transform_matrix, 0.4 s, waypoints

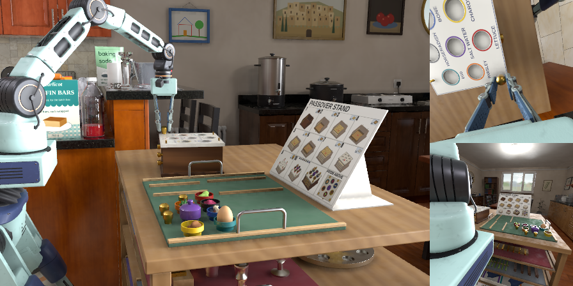R 467 403 149, -1 0 -100, -100 3 1, 24. Base. Camera 277 -1269 376, 22 96 -17, 97 -23 1
matrix: -0.033 -0.999 -0.005 0.467 -0.999 0.033 0.004 0.403 -0.004 0.005 -1.000 0.149; gripper: 0.024
base: 0.000 0.000 0.000

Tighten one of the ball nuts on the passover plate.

matrix: 0.681 -0.732 0.000 0.467 -0.732 -0.681 0.002 0.400 -0.002 -0.001 -1.000 0.151; gripper: 0.038
